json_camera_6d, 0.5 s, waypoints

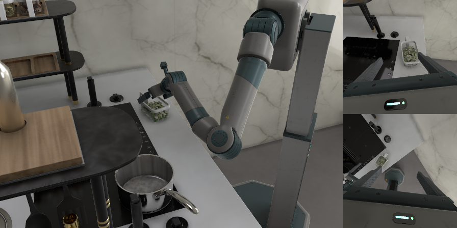R -93 -596 1755, 2 84 54, 42 -50 76, 128. L -83 -85 1654, -39 18 90, 83 -37 43, 128. Camera 999, -2 -84 -54
{"right": {"position": [-0.093, -0.596, 1.755], "rotation": [-0.907, -0.213, 0.363, 0.420, -0.499, 0.758], "gripper": 0.128}, "left": {"position": [-0.083, -0.085, 1.654], "rotation": [-0.408, -0.913, 0.006, 0.825, -0.366, 0.430], "gripper": 0.128}}

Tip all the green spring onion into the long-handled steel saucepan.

{"right": {"position": [-0.093, -0.596, 1.756], "rotation": [-0.907, -0.214, 0.362, 0.420, -0.498, 0.759], "gripper": 0.128}, "left": {"position": [-0.055, -0.064, 1.759], "rotation": [-0.406, -0.906, 0.123, 0.832, -0.310, 0.459], "gripper": 0.128}}
